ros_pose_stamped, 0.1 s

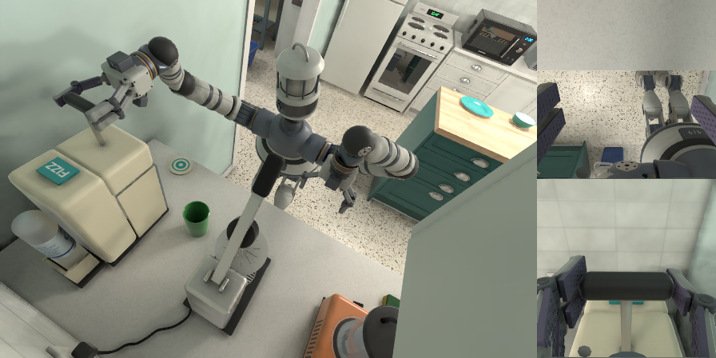R 608 -280 433, 99 0 -13, 0 -100 0, 79. L 340 221 217, 0 0 -100, 0 -100 0, 120. Camera 813 171 782, -61 -16 -78, -46 87 18
right_pose: {position: {x: 0.6080, y: -0.2803, z: 0.4333}, orientation: {x: 0.752, y: 0.002, z: 0.660, w: 0.000}}
right_gripper: {position: 0.0786}
left_pose: {position: {x: 0.3399, y: 0.2206, z: 0.2174}, orientation: {x: 1.000, y: 0.000, z: 0.000, w: 0.000}}
left_gripper: {position: 0.1200}

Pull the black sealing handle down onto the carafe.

right_pose: {position: {x: 0.6089, y: -0.2808, z: 0.4253}, orientation: {x: 0.754, y: 0.001, z: 0.657, w: 0.000}}
right_gripper: {position: 0.0689}
left_pose: {position: {x: 0.3398, y: 0.2203, z: 0.2176}, orientation: {x: 1.000, y: 0.000, z: 0.000, w: 0.000}}
